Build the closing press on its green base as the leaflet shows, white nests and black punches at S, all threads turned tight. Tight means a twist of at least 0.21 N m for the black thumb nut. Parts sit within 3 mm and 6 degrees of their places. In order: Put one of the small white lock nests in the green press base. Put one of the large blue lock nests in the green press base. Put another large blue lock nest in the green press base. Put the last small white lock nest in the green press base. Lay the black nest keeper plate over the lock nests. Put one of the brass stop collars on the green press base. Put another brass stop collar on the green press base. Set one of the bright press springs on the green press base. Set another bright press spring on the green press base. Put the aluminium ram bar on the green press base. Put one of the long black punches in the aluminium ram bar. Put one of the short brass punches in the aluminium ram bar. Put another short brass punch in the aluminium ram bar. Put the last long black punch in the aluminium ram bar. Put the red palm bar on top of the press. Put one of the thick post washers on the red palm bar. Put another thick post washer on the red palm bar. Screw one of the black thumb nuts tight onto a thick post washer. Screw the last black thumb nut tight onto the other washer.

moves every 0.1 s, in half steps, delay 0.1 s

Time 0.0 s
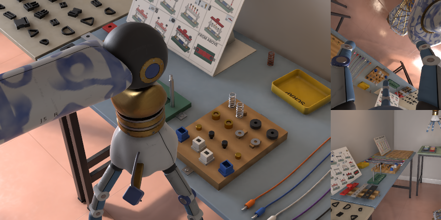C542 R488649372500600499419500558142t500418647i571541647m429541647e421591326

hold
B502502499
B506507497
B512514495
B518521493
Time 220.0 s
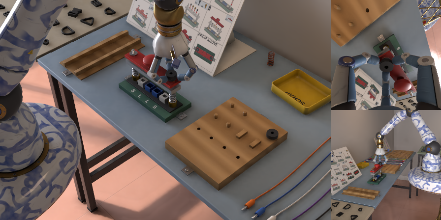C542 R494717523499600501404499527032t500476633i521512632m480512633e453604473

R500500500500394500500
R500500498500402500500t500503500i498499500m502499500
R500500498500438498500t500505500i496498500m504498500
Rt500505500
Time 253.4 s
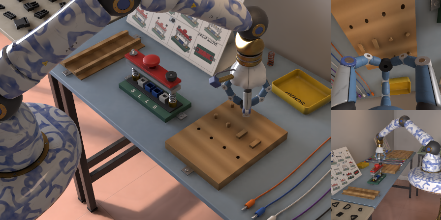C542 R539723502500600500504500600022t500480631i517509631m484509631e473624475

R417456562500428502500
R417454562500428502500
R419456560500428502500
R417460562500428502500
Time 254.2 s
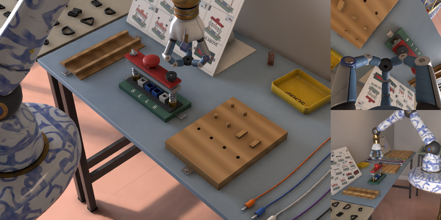C542 R503707528500600500414500551022t500480631i517509631m484509631e454606476

R410490565500424500500
R412490565500422502500
R412490565500424502500
R415492561500428502500
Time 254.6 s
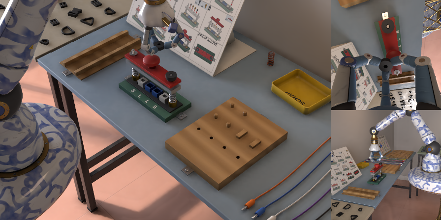C542 R482705544500600500401500489022t500480631i517509631m484509631e448603480

R421496556500434502500
R442508543500448502500
R462518528500466500500
R481522513502484500500
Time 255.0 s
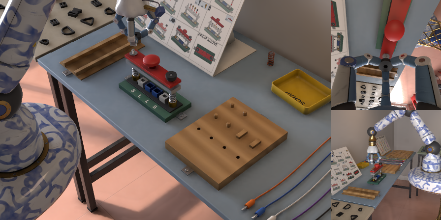C542 R469706553500600499412500453022t500480631i517509631m484509631e447604485

R494520504
R498514500
hold
R500500500500500500500
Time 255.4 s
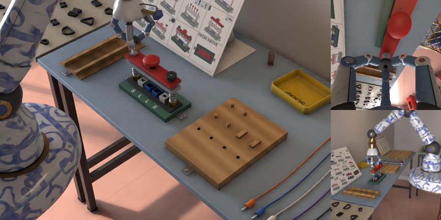C542 R468709553500600500413500451022t500480631i517509631m484509631e448605485

hold
hold
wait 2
R500502500
R500506500i486491490m513492491
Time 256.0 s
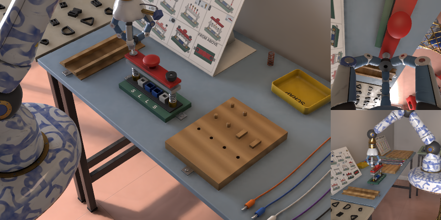C542 R468709553500600500413500451022t500480631i517509631m484509631e448605485

R498508500
R498510500
R498510500
R500510502498500498500
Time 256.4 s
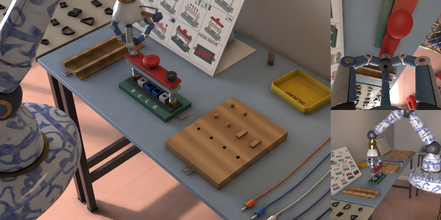C542 R467711553500600500413500451022t500480631i517509631m484508631e449605486

R500510500
R498510500
R498510500
R498510500
